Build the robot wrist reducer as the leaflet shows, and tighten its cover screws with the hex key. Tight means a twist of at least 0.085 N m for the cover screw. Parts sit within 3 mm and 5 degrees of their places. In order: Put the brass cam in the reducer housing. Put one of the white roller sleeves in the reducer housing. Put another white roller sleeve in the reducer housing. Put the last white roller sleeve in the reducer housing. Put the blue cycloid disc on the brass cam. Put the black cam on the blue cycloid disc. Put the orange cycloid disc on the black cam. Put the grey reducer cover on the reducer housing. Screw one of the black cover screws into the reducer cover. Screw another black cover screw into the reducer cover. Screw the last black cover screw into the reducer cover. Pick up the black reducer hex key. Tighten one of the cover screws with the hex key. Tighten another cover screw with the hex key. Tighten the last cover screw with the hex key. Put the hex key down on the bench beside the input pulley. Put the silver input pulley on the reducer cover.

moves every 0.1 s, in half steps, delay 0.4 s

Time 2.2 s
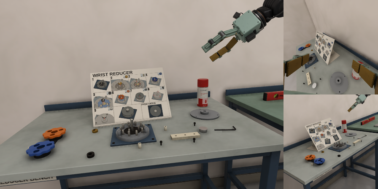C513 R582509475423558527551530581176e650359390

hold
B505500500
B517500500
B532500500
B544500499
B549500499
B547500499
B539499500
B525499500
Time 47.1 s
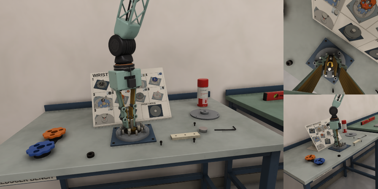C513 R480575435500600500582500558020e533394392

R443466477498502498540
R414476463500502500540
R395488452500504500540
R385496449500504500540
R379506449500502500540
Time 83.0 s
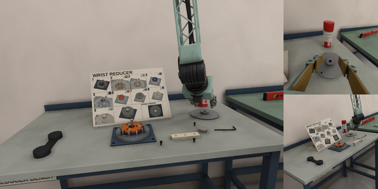C513 R578571470538560571588500453070e543402413

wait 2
R505506510500500500486
R511516521
R513532523500502500500
R511542519
R505538510
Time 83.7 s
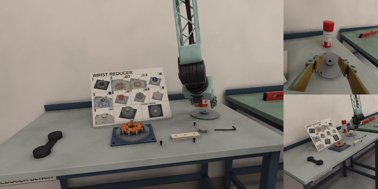C513 R578571470538560571588499453070e542402413

R502524504
R500510498
R500504500
hold
R500500500500500502460
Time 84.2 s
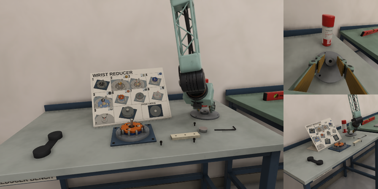C513 R580579474539559570587499452056e542411422

R500500500500500500460
R500500500500500500460
R500500500500500500460
R500500500500500500490
R500500500500500500490
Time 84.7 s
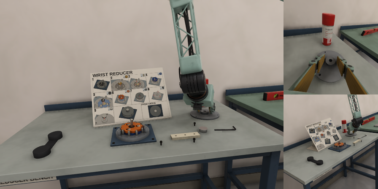C513 R580580474539560570588500452055e541412423

R500500500500500500490
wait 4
R500488500
R496472498
R479452489
R457438479502498500500
R432436468
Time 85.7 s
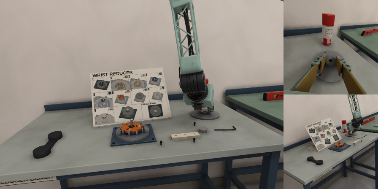C513 R580580474539560570588500452043e541412423

R414442459
R403452454500498498500
R399460454
R397466454
R395472452502496502500
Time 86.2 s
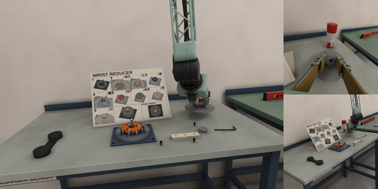C513 R570567469538560571588500453043e541400409

R395476452
R395478452
R395482452500498500500
R393484450500496500500
R393488450
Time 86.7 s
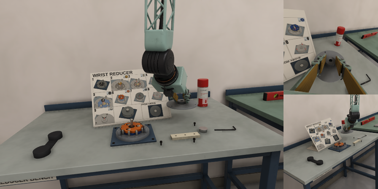C513 R542557456537559571589500454043e530391385

R391490450
R391494451502496502500
R393498452
R401504454500494502500
R410510459
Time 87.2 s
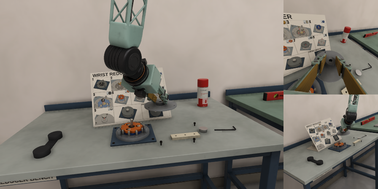C513 R513553442537559572589499455043e520391367

R432518470
R451524479502496502500
R475526490
R492520496
R502512500
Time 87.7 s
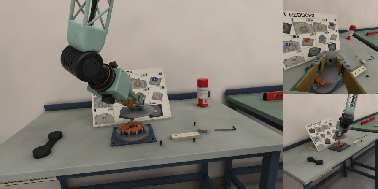C513 R487554429535560572590499456043e509397354

hold
hold
hold
hold
hold
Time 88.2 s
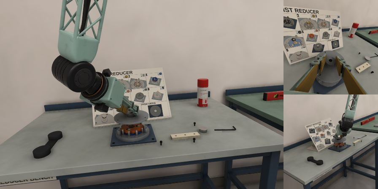C513 R483559427534559573591500458043e503402352

hold
R500500500
R500502500
R500504500
R500504500
R498504498
R498504498
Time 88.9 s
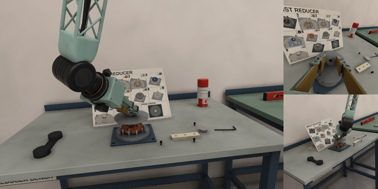C513 R483559427534560573591500458043e504402352

R500506500
R500508500
R500508500
R500508500
R500508500
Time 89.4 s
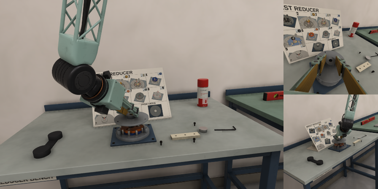C513 R482561427534560573591500458043e502404352

R500510498
R500510500
R500508500
R500508500
R500508500
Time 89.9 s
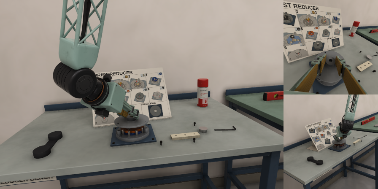C513 R482564427534560573591500458043e501406353

R500508500
R500508500
R500510500
R500510500
R500508500500500500513
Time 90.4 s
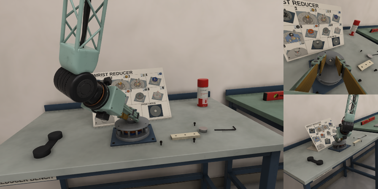C513 R482567427534560573591500458043e499408353

hold
hold
hold
hold
hold
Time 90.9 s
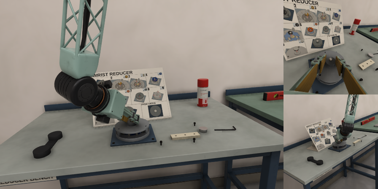C513 R483569427534559573591500458048e498410354

R500488500
R500474500
R500466500500500502500
R502468498498500504474
R506472494488502503500
R513476491474502500500
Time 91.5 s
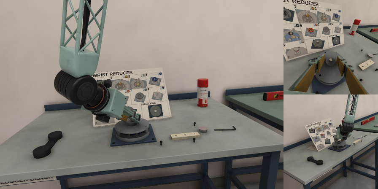C513 R482567427534559573591500458056e498409353

R523480483460498500500
R534486474450496499500
R540494466446494501500
R542504462446490505500
R547512459447488509500
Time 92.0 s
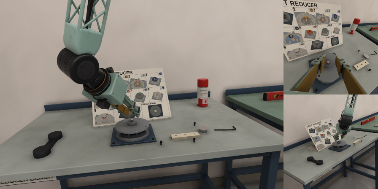C513 R484560426533569565591496458036e507399354

R546516461449486513500
R544522463455486515500
R544524463459486518500
R542526462465484518500
R540528466469484518500
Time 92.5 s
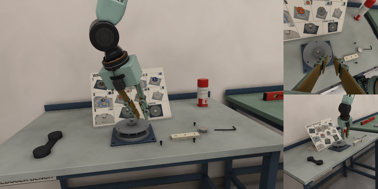C513 R496560416526591532595483473030e527383362

R536528470477482517500
R529526478483480515500
R523520481489480511500
R519516487496482508500
R515512489498488504500
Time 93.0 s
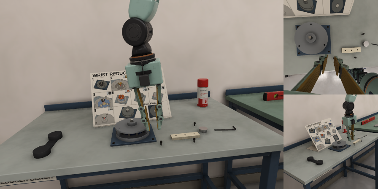C513 R507567406509599506599492492030e542377372

R511510491498494502500
R504506494498496500500
R502502498498498500500
hold
R500500500
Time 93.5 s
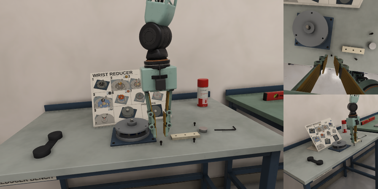C513 R513572402500600501600500508030e545377377

hold
hold
hold
R500508506500500500491
R499518512
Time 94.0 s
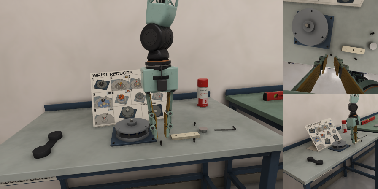C513 R513573402500600500600500510030e545377378

R499532512
R502538508
R502532506
R500522502
R500508500
hold
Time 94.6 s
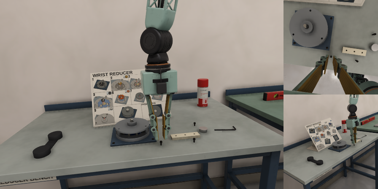C513 R513576403500600500600500510021e543380381

hold
hold
R500502500500500500479
hold
R500500500
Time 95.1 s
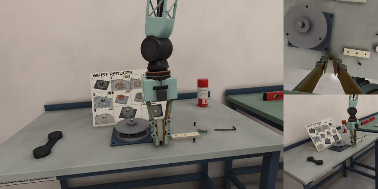C513 R513581404500600500600500510021e539384384

hold
hold
hold
hold
hold
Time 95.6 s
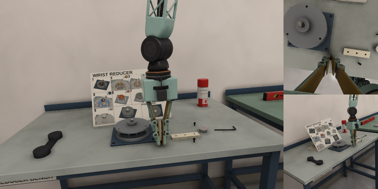C513 R513582404500600500600500510009e539384384

R500490500
R498476502500498500500
R491458512500486500500
R481446523500474500500
R470444538498468498500
R459448554500464500500
R457462556500466500500
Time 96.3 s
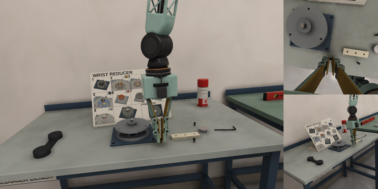C513 R513578404500600500599500512008e541382382

R463476548500470500500
R472492534502476500500
R483504523502482502500
R491514512502490502500
R498516504
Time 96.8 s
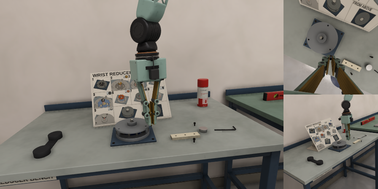C513 R504565416500600499591500541008e548377380

R500510500
hold
hold
hold
hold
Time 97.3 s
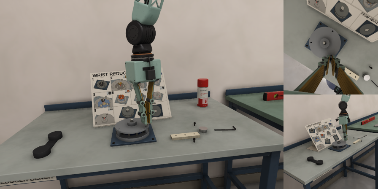C513 R500567420500600499586500551008e545380383

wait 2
R498500502
R496502504
R496504508
R498504508
R498502508
R496502508
R496502506
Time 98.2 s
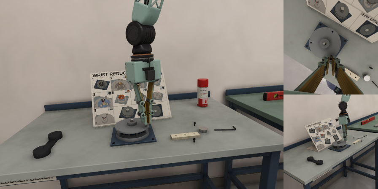C513 R500567421500600500586500551008e545380384

R498504504
R498506500
R500508500
R500508500
R500506500
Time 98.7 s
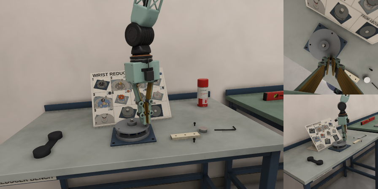C513 R499568423500600499586500551008e544381385

R500506500
R500506498
R500506500
R500500500
hold
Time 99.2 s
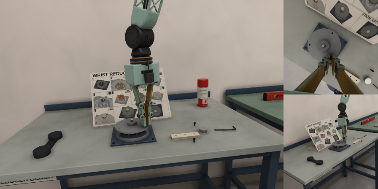C513 R499570423500600500586500551008e543382386

hold
hold
hold
hold
R500502502500534500500
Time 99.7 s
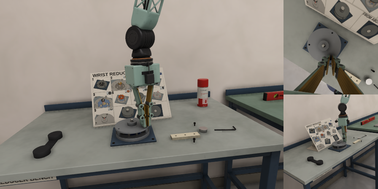C513 R499570423500600500586500551009e543383386

R500502500500566500500
R500502500500578500500
R500502500502578500500
R500500500502576500500
R500500500502576500500
